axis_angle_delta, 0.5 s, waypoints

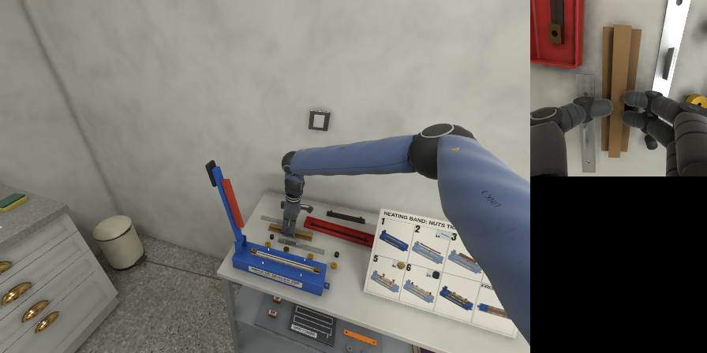R 876 15 15, 0 0 -100, -98 18 0, 13, tips 0 -19 159, 15 16 160, -15 16 160. Camera 147 11 765, 83 14 -54, 16 -99 0

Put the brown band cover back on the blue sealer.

position: 0.0 -0.1 3.3; gripper: 0.0; thumb: 0.0 0.5 -0.3; index: 0.0 -0.4 -0.2; middle: 0.0 -0.4 -0.2
